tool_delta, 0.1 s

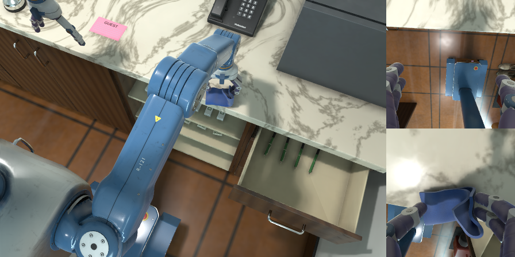R 99 953 556, 4 100 -1, 99 -4 -11, 67, tips 0 -43 145, 12 42 146, -12 41 146. L -401 786 650, 0 100 0, 92 0 -40, 126, tips 0 75 145, 12 -74 147, -12 -74 147. Camera 1208, 0 92 39, 100 0 0

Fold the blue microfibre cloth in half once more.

R499506503505499500486t500504500i500488500m500488500 L500500500500500500500
